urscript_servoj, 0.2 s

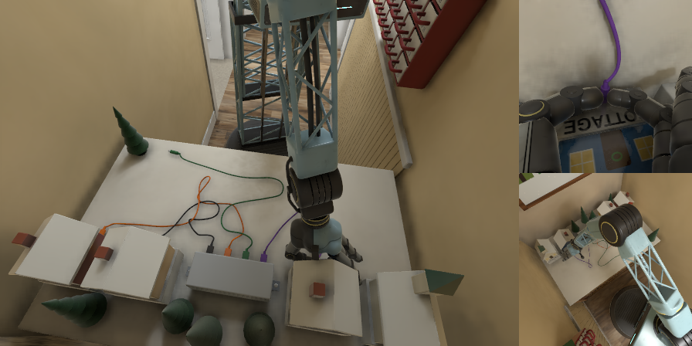R joints 25 62 16 96 -19 5 -67, 826 -128 27, 37 10 -93, 36 90 24, 3, tips 0 -15 158, 30 103 173, 0 12 161, -30 95 177. Torso joints 657. Base. Camera 923 -321 676, -52 15 -84, 24 97 2
servoj([0.4343, 1.0789, 0.2789, 1.6687, -0.3283, 0.0891, -1.1751])
rq_move(249)
set_thumb([0.000, -0.015, 0.158])
set_index([0.030, 0.103, 0.173])
set_middle([0.000, 0.012, 0.161])
set_ring([-0.030, 0.095, 0.177])
set_torso([0.657])
set_base([0.000, 0.000, 0.0000])

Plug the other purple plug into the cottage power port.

servoj([0.4349, 1.0861, 0.2802, 1.6543, -0.3295, 0.0938, -1.1765])
rq_move(255)
set_thumb([0.000, -0.003, 0.150])
set_index([0.030, 0.107, 0.170])
set_middle([0.000, -0.008, 0.148])
set_ring([-0.030, 0.094, 0.177])
set_base([0.000, 0.000, -0.0001])
